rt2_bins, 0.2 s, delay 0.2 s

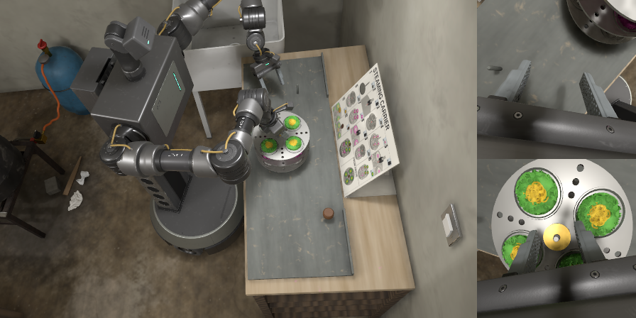R 506 63 189, 24 26 -94, 73 -69 -1, 47. L 426 277 161, 36 -34 -87, -69 -72 0, 68. Camera 744 -729 1506, -24 43 -87, 96 26 -14

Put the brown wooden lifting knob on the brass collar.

0 134 120 140 129 127 131 145 128 128 128 128 128 128 98
